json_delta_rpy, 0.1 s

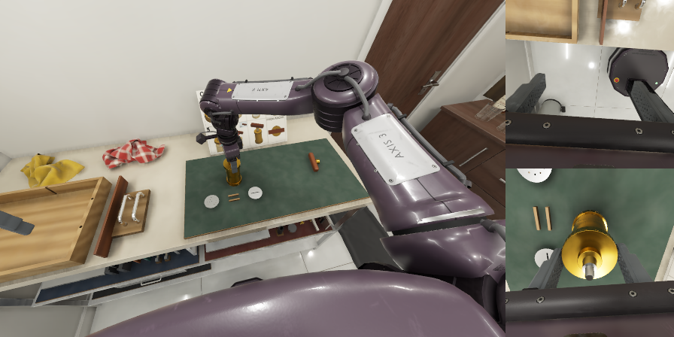R 570 -24 131, 0 -1 -100, 99 13 0, 66. L 341 472 292, 0 0 -100, 0 -100 0, 110. Base. Head -12 51. Camera 129 -13 633, 61 -13 -78, -21 -98 0

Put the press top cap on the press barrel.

{"right": {"rotation": {"roll": 0.1, "pitch": 0.1, "yaw": -12.8}, "grip": 0.51}}
